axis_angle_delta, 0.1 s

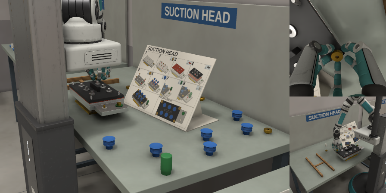R 287 367 100, -2 1 -100, 100 -2 -2, 37, tips 0 -26 147, 25 -8 147, 15 21 146, -16 21 147, -26 -9 147. Base. Camera -387 -1109 526, 51 80 -31, 84 -54 0

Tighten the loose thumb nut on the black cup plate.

position: 0.0 0.0 0.0; rotation: -0.01 -0.01 1.00 26.5; gripper: 3.7; thumb: 0.0 0.0 0.0; index: 0.0 0.0 0.0; middle: 0.1 -0.1 0.0; ring: 0.0 0.0 0.0; little: 0.0 0.0 0.0
base: 0.0 0.0 0.0
